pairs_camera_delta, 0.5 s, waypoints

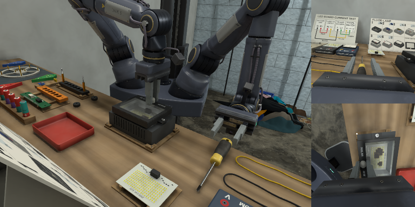R -11 -16 655, -5 90 44, -62 32 -72, 19. L 178 83 537, -56 38 -73, -83 -27 49, 47. Base. Camera 1163, 5 -90 -43

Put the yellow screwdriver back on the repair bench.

R: position x=+0 y=+5 z=+2 rotation rx=-0.6 ry=-0.1 rz=+0.2 grip=+15 | L: position x=-2 y=+16 z=+5 grip=+6 | base forward=+0 left=+0 turn_left=+0.0
